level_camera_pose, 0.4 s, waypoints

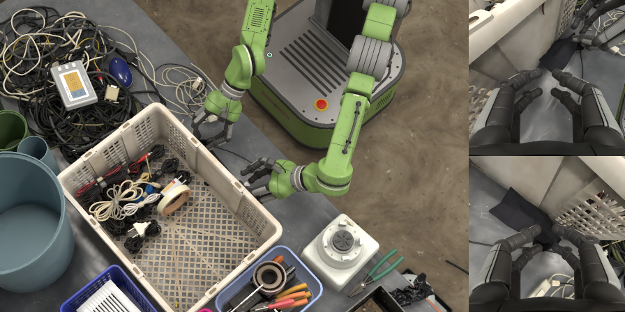R -59 1751 828, -44 75 -50, -90 -34 28, 16, tips 18 -16 146, 18 16 147, -18 16 147, -18 -16 146. L 52 1738 708, -76 62 19, 29 6 96, 14, tips 18 15 147, 18 -15 146, -18 -15 147, -18 15 147. Camera 1795, 1 91 41, 100 -1 0
R485938457456575450410466528016t500500500i500500500m500500500r500500500 L513935427424562519529506596014t500500500i500500500m500500500r500500500

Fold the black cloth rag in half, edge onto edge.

R485939457456574450410466529016 L513934427t500501500i500499500r500499500
